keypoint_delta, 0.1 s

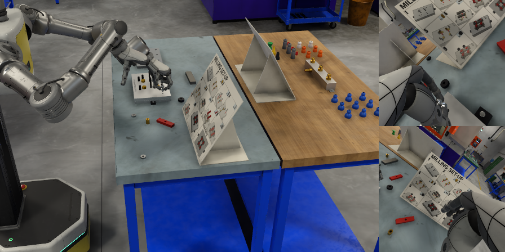R -188 775 1524, 0 100 0, 99 0 17, 104, tips 9 -10 133, 25 112 135, 7 113 135, -11 113 131. L -120 985 1847, 5 100 -1, -98 5 19, 3, tips 17 -36 122, 19 -65 124, 7 -47 73, -11 -45 64. Base. Camera 1035, 0 54 84, 100 0 0

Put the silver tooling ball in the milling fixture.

L499503500505500499496500500t500496499i501504498m500500500r500500500
